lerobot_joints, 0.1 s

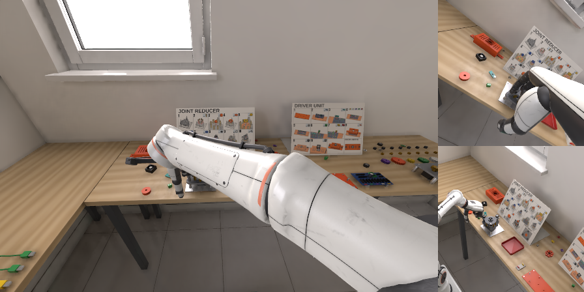R joints -40 -10 115 -47 57 41, 489 272 115, 1 1 -100, 100 0 1, 55, tips 21 13 177, 24 116 178, 9 62 105, -14 57 94, -30 55 85. Torso joints 280. Base. Camera 29 154 586, 83 -4 -56, -5 -100 0
{"j1.pos": -40.2, "j2.pos": -10.0, "j3.pos": 115.2, "j4.pos": -46.5, "j5.pos": 56.9, "j6.pos": 41.0, "grip.pos": 40, "thumb_x.pos": 21.2, "thumb_y.pos": 12.6, "thumb_z.pos": 176.8, "index_x.pos": 23.8, "index_y.pos": 115.9, "index_z.pos": 178.3, "middle_x.pos": 8.6, "middle_y.pos": 61.9, "middle_z.pos": 105.2, "ring_x.pos": -13.9, "ring_y.pos": 56.9, "ring_z.pos": 94.2, "little_x.pos": -30.0, "little_y.pos": 55.0, "little_z.pos": 84.6, "t1.pos": 280.0, "forward.pos": 0.0, "left.pos": 0.0, "turn_left.pos": 0.0}

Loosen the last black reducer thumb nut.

{"j1.pos": -38.3, "j2.pos": -11.4, "j3.pos": 116.6, "j4.pos": -45.4, "j5.pos": 56.3, "j6.pos": 39.2, "grip.pos": 42, "thumb_x.pos": 21.3, "thumb_y.pos": 12.3, "thumb_z.pos": 176.8, "index_x.pos": 21.4, "index_y.pos": 119.2, "index_z.pos": 178.0, "middle_x.pos": 8.6, "middle_y.pos": 62.0, "middle_z.pos": 106.0, "ring_x.pos": -14.8, "ring_y.pos": 57.0, "ring_z.pos": 93.7, "little_x.pos": -30.3, "little_y.pos": 54.9, "little_z.pos": 84.7, "t1.pos": 280.0, "forward.pos": 0.0, "left.pos": 0.0, "turn_left.pos": 0.0}
